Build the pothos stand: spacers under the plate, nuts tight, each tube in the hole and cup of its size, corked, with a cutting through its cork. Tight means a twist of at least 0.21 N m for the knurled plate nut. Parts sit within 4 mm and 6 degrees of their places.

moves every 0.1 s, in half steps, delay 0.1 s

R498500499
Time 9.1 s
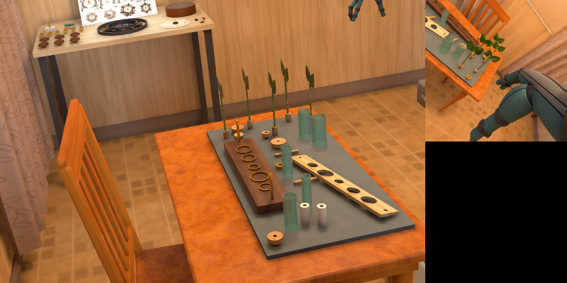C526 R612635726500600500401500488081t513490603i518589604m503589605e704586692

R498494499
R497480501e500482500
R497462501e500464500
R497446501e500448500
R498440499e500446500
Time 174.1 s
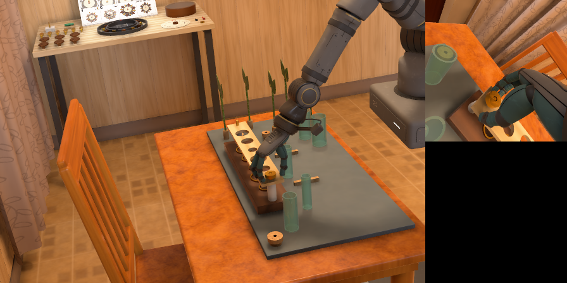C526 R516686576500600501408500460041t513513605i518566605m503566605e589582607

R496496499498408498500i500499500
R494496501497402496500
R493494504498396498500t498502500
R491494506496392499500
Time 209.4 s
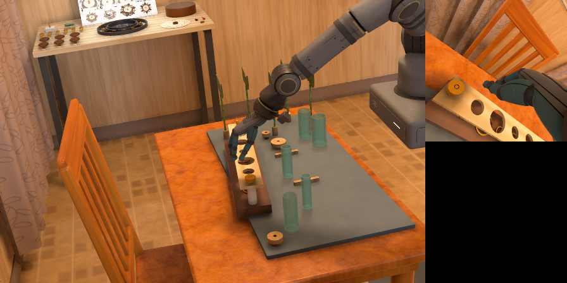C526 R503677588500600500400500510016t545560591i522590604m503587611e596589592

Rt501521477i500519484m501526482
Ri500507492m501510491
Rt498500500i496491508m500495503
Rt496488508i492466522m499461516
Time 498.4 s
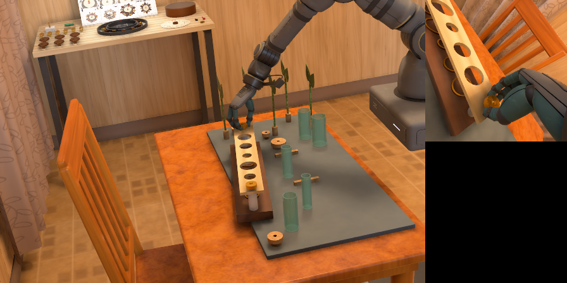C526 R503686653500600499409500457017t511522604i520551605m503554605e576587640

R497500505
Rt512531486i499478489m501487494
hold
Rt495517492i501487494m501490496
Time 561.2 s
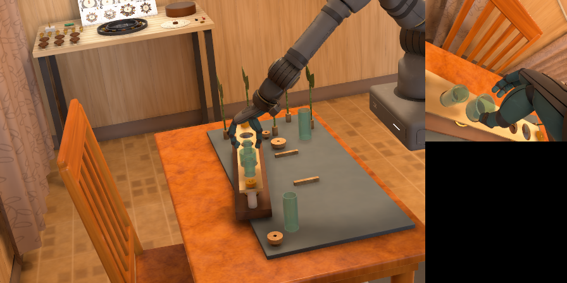C526 R503675596500600500405500532042t512512604i518567605m503567605e589581610

R503502453
R502504469
R501506484
hold
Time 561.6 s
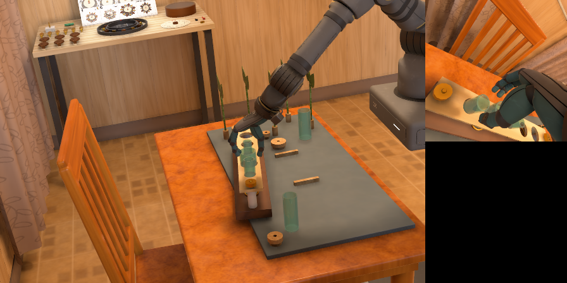C526 R504675586500600500405500532042t512512604i518567605m503567605e588583607

R500500498
hold
hold
hold
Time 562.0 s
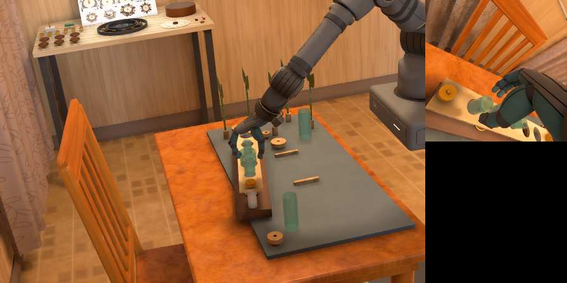C526 R504675585500600500405500532042t512512604i518567605m503567605e588584606

R498502502
R498504502
R498510502
R498514502t500501500
R498520502i500499500m500499500
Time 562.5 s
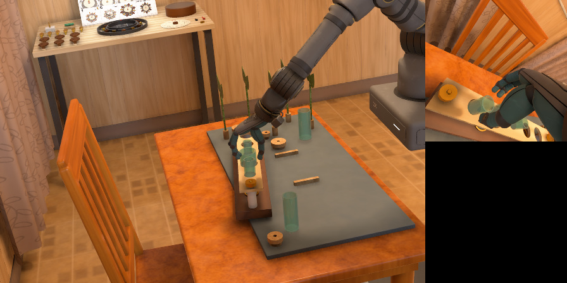C526 R503676585500600500405500532042t512512604i518567605m503567605e588584606

R500522502i500500501m501500500
R500520502i500499500m500499500
R500518500m500499500
R498514500
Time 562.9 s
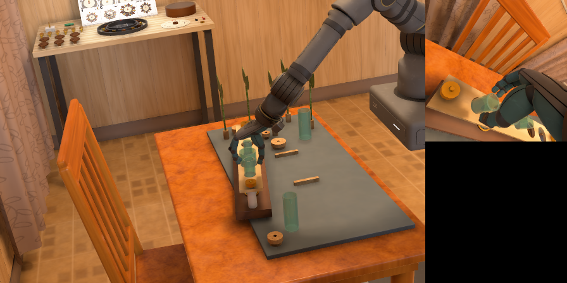C526 R503680585500600500405500531041t512513604i518567606m504567605e587586605

hold
hold
R500500502
hold
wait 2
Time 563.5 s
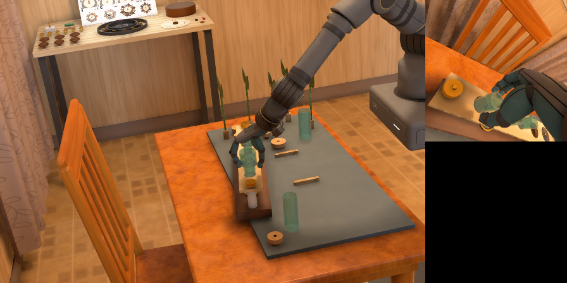C526 R503682585500600500405500531040t512513604i518566605m503566605e586587604

Rt500505500i500495500m500495500
hold
Rt500505500m500495500
Rt500504500i500496500m500495500
Rt500504500i500496500m500495500
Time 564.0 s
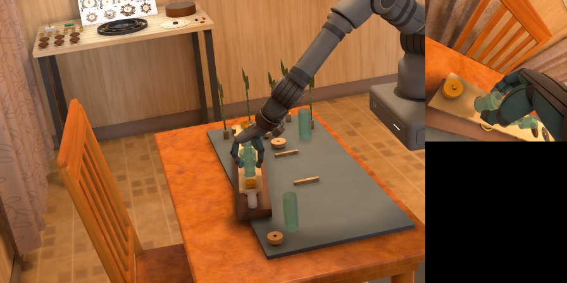C526 R503682585500600500405500531030t513518604i518561605m503561605e586587604

Rt500504500i500496500m500495500
Rt500504500i500496500m500495500
Rt500501500i500501500m501500500
Rt500505499i500498500m500500499
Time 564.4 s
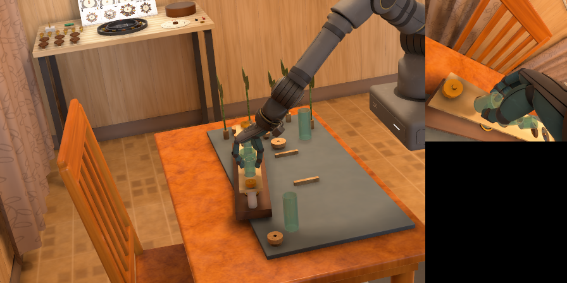C526 R503682585500600500405500532024t513520605i518558605m503556606e586587604

Rt501509498i500495499m500498499
Rt501510498i500494499
Rt501510498i500493498m500495499
hold
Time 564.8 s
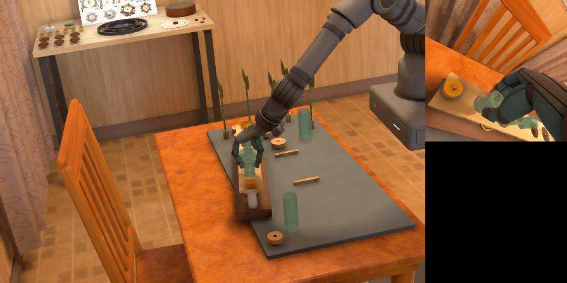C526 R503682585500600500405500531023t513521604i518558605m503556605e586587604

hold
R498498502m500497499
hold
R498496500
R498496498
hold
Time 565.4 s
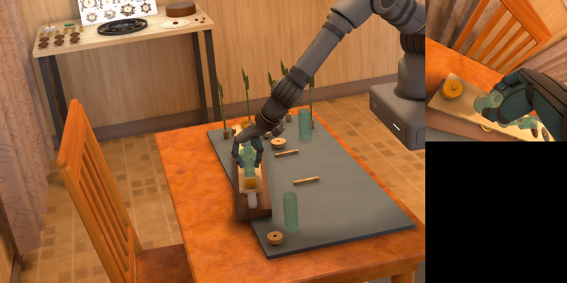C526 R503682585500600500405500532022t513521605i518557605m503555605e586587604

R497498496
hold
hold
hold
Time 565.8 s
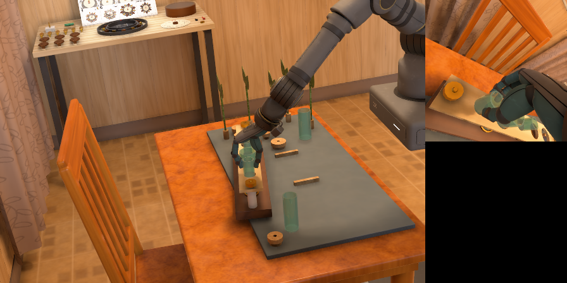C526 R503681584500600500405500532022t513521605i518557605m503555605e586588604

hold
R500500500
R502500500
R502504502
R502506502
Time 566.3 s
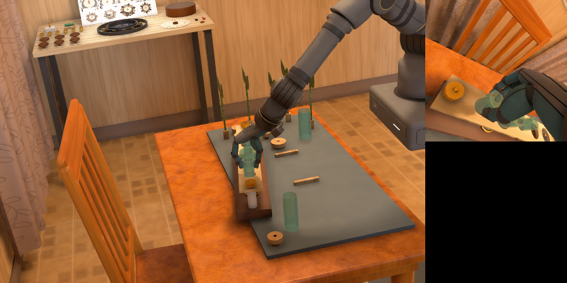C526 R503681584500600500405500531022t513521605i518557605m503555605e586588604

R500506502
R500508500
R500510500
R500512500
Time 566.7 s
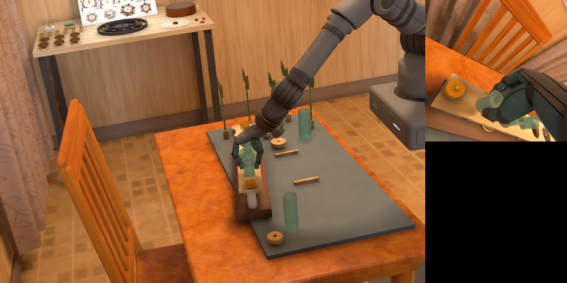C526 R503682584500600500405500532022t513521605i518557605m503555605e586588604

hold
R500512502
hold
hold
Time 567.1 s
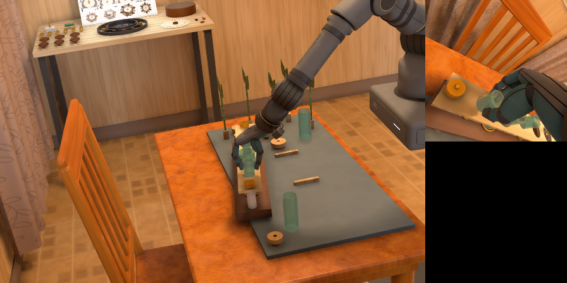C526 R503683584500600500405500532022t512522604i518557605m503555605e586588603

hold
R500506500
hold
R500504500
R502502500
R502500500502500498500
R502498500504500497500
R500498500505500497500
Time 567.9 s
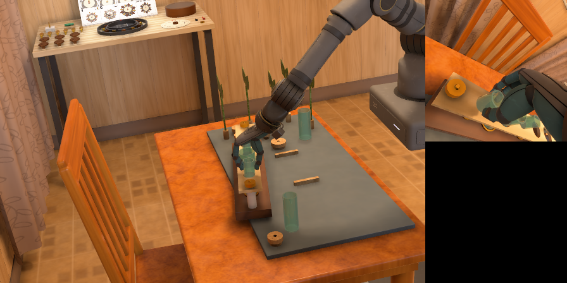C526 R503683584500600500405500532022t512522604i518557605m503555605e586588604

R498498500507500496500
hold
R500500500504500497500
R500500500502500498500
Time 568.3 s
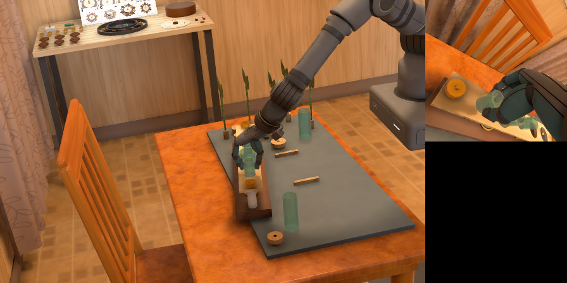C526 R503682584502600504405501532022t512521605i518557605m503555605e585589604

hold
Rt502510498i499493499
hold
hold
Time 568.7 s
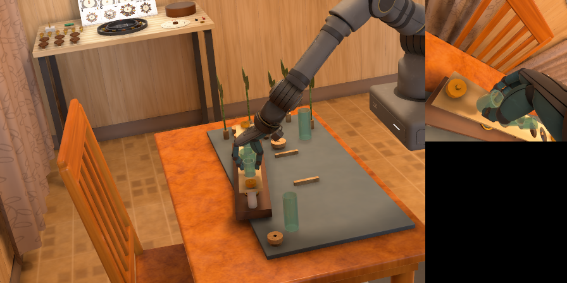C526 R503683584503600505405501532022t513522605i518558605m503555605e585589604

R500498502498500500500
hold
R501500504496500501500
R501502504496500501500
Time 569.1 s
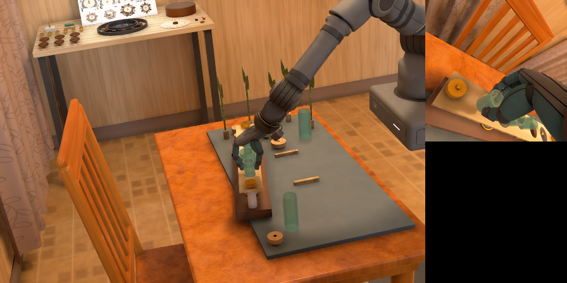C526 R503682584503600504405501532022t513522605i518558606m503555605e585589604

R499502504496500501500
R498504502
R498504502
R500506502
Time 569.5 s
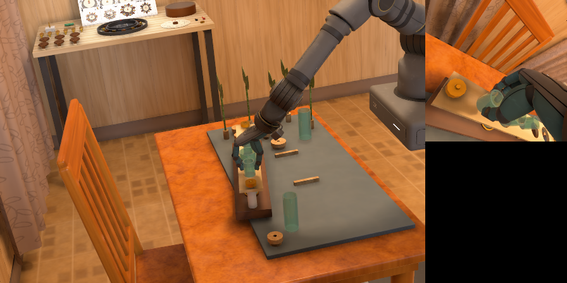C526 R503683584502600502405501531022t513522605i518558606m503555605e585589604

hold
R500504502
Re503504493
hold
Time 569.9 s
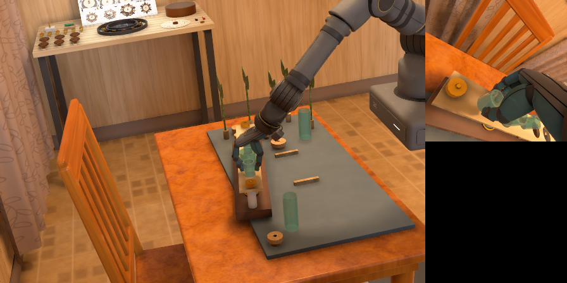C526 R503683584502600502405501532022t513522605i518558606m503555605e585589604

hold
hold
Rt500507498i499494498m501498499
Rt500502500i500498500m500499500
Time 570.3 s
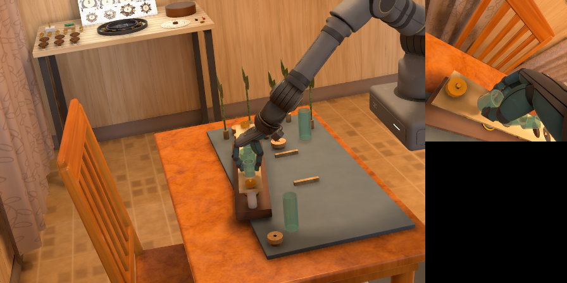C526 R503684584502600502405501532022t513522605i518558606m503555605e585589603

Rt500499500i500501500m500501500
Rt500499500i500502500m500502500
Rt500499500i500502500m500503500
Rt500498500i500503500m500503500
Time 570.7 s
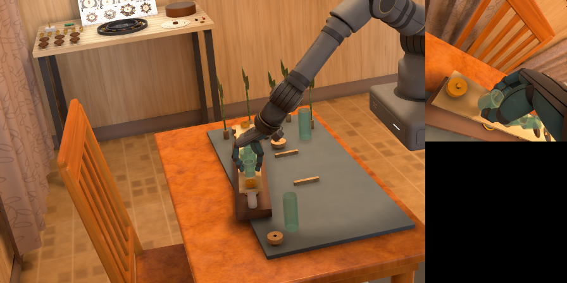C526 R503684584502600502405501532025t513520605i518559605m503556605e585589603

Rt500495500i500505500m500506500
Rt500492500i500507500m500509500
Rt500494500i500505500
hold
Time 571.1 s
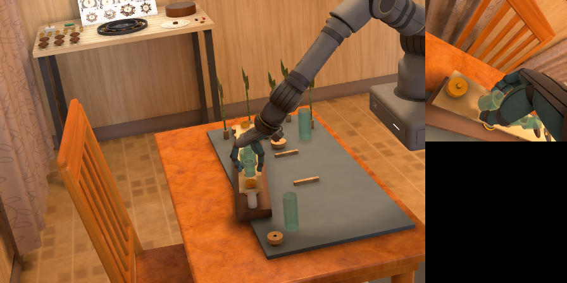C526 R503684584502600502405501531038t513514605i518565606m503564605e585589603

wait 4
R500494502
R500488502
R502476500498500500500
R502468500498500502500
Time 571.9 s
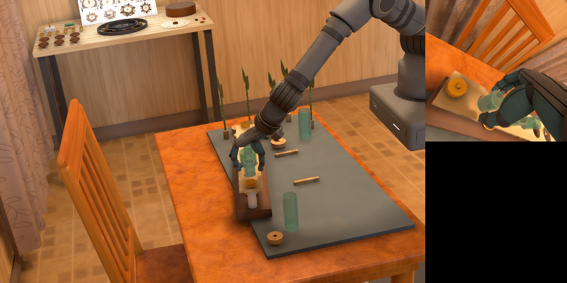C526 R503683584502600502405501531042t513512605i518567606m503567605e585589603

R500462500496500503500
R500464502
R498468502498500502500
R498476502498500502500
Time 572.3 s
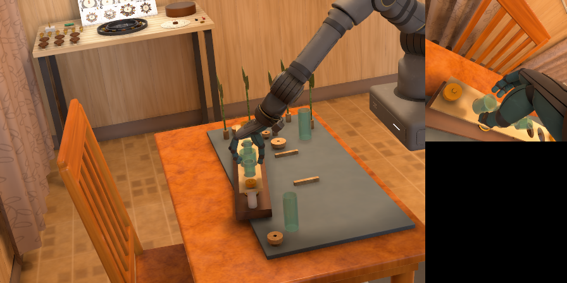C526 R504678584501600500405501531042t513512605i518567606m503567605e587586605

R500484502
hold
hold
hold
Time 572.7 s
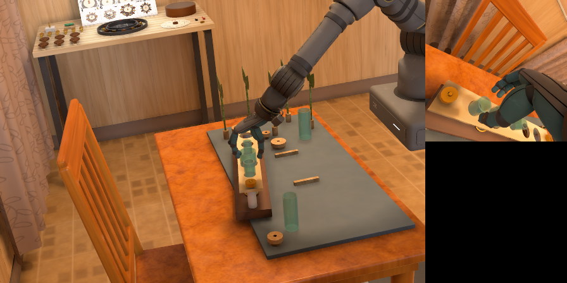C526 R504674584500600500405500531042t513512605i518567606m503567605e588584606

R503500495
R510500488500498500500t500499500m500501501
R519500474500494500500
R526500460500492500500t500498500i500501500m500501500
R534502446500490500500t500499500e520500478
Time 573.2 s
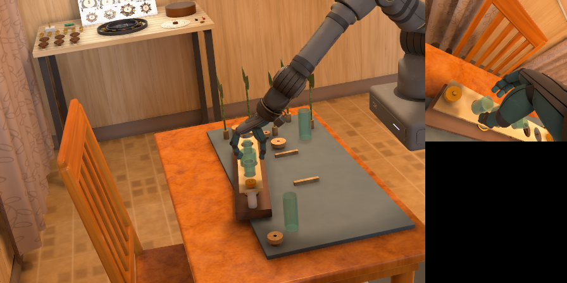C526 R505674582500600500405500530043t513512605i518567606m503567606e589584606

R540504435500490500500t500498500i500502500m500501500
R545502430500488500500
R544500428500488500500i500502500m500502500
R546500427500488498500
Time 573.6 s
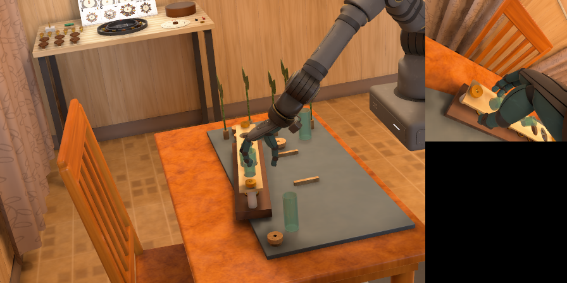C526 R511675571500600500403500524046t513510605i518568606m503568606e593584602

R544504428500488498500t500499500
R542510434500490500500
R531516445498490500500
R524522456e511518473
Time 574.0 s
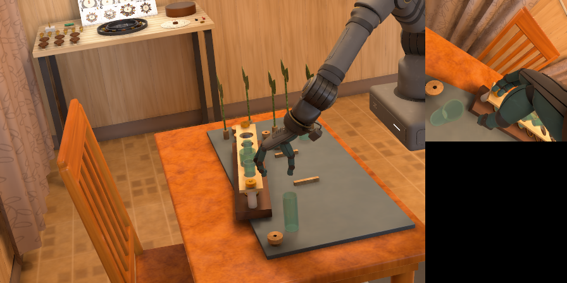C526 R519676558500600500402500518048t513509605i518569606m503570605e595585598

R517526466
R514526477
R511524485
R509518494
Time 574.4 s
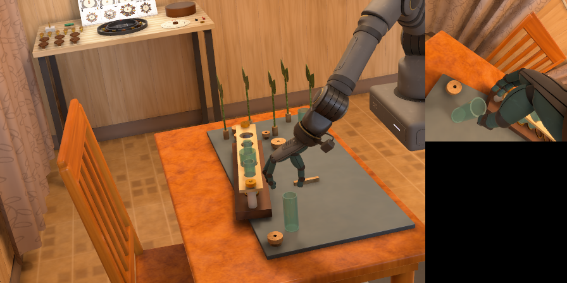C526 R523680551500600500401500515048t513509605i518569606m503570605e597588594

R505512497
R502506500
R500502500
hold
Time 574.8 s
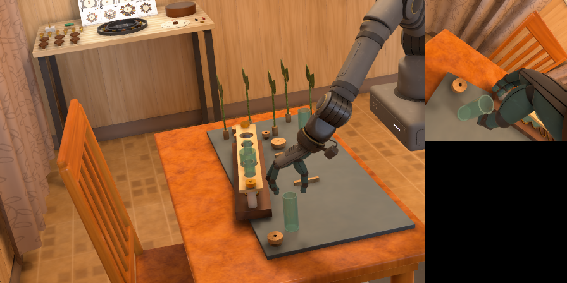C526 R524683550500600499401500515048t513509605i518569606m503570605e597589593

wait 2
R498502502
R496506503
R496512503
R498516502
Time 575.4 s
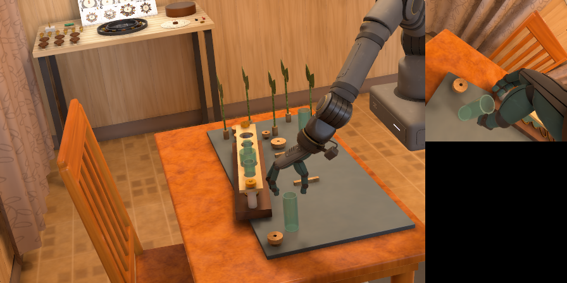C526 R524683550500600499401500515048t513509605i518569606m503570605e597590592

R498520502t500501500m500499500
R498520502t500502500i500499500m500498500
R498522502t500504500i500498500
R498520502t500501500
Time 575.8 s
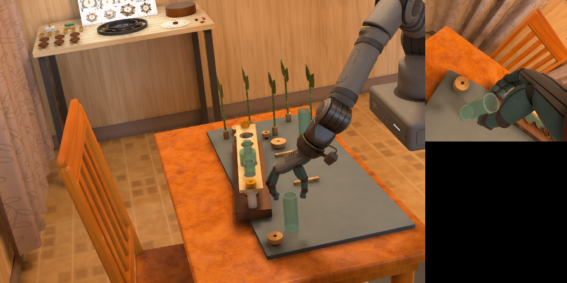C526 R524687550500600499401500515047t513510605i518569606m503569605e596592591

R500516502t500503500i500498500m500499500
R500512502t500499500i500499500
R501506504
Rt500499500
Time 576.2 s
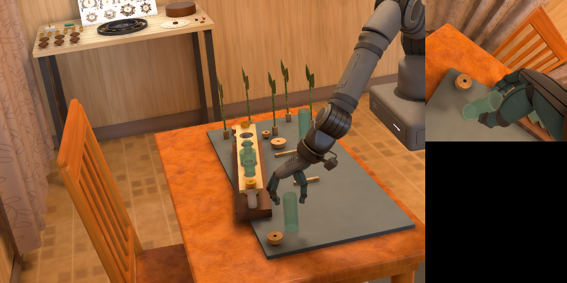C526 R524690550500600499401500515043t513512605i518567606m503568605e595593590

hold
hold
Rt500502500i500497500m500497500
Rt500505500i500495500m500495500
Ri500495500m500495500
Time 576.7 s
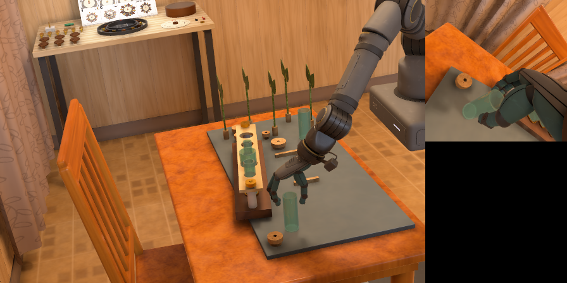C526 R524690550500600499401500515041t513512605i518566606m503566605e595593590

Rt500505500i500494500m500495500
Rt500505500i500494500m500495500
Rt500505500i500494500m500495500
Rt500500499i500499500m500495500
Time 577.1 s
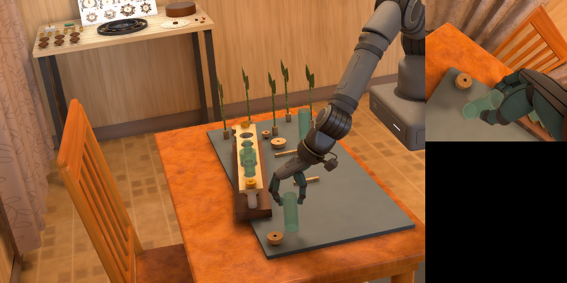C526 R524690550500600499401500515030t513517605i518560606m503559605e595593590

Rm500495500
Rt500505499i500496499m500499499
Rt500511499i500493499
Rt500512498m500499499
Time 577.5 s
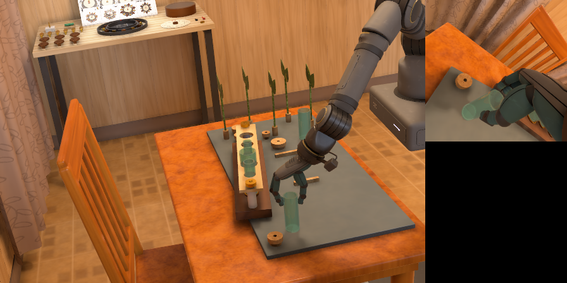C526 R524690550500600499401500515029t513516604i518558606m503557605e595593590

Ri499493498
Ri499492498m501497499
R498496500t501509498
R500492500
